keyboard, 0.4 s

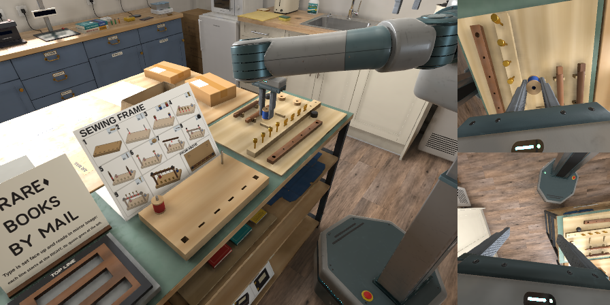R 733 249 1273, 0 100 0, -85 0 -53, 128. L 147 586 1009, 0 100 1, -76 0 65, 34. Base. Camera 679, -1 62 79, 100 2 0

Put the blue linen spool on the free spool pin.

L> a52 r17 s73 x10
